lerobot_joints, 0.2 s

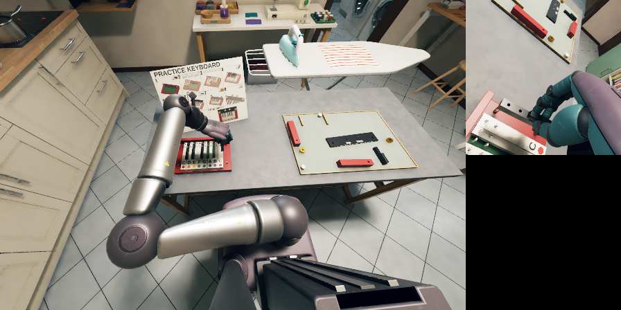R joints -95 72 -96 101 32 89 85, 388 168 129, -1 -5 -100, -4 -100 5, 6, tips 14 37 124, 23 57 126, 6 58 125, -10 43 56, -22 42 51. Torso joints 578. Base. Head -4 60. Camera 7 151 666, 50 -4 -87, -8 -100 0
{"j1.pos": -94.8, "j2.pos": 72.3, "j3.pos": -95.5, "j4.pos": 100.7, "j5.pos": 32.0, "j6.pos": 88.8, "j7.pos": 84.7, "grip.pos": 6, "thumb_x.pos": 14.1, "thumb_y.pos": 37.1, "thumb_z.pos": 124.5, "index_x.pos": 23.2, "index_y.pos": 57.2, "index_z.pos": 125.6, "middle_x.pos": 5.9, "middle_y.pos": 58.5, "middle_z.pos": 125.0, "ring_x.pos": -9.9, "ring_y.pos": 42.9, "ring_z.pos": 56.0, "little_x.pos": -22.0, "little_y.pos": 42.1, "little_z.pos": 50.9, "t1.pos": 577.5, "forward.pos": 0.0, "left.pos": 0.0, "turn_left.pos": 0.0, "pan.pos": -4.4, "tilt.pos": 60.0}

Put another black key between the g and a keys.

{"j1.pos": -93.8, "j2.pos": 74.9, "j3.pos": -92.8, "j4.pos": 90.2, "j5.pos": 35.6, "j6.pos": 96.0, "j7.pos": 92.3, "grip.pos": 0, "thumb_x.pos": 15.9, "thumb_y.pos": 50.2, "thumb_z.pos": 120.3, "index_x.pos": 21.8, "index_y.pos": 49.4, "index_z.pos": 122.8, "middle_x.pos": 5.6, "middle_y.pos": 53.7, "middle_z.pos": 123.0, "ring_x.pos": -10.0, "ring_y.pos": 43.2, "ring_z.pos": 56.0, "little_x.pos": -21.6, "little_y.pos": 42.1, "little_z.pos": 50.8, "t1.pos": 577.6, "forward.pos": 0.0, "left.pos": 0.0, "turn_left.pos": 0.0, "pan.pos": -4.5, "tilt.pos": 60.0}
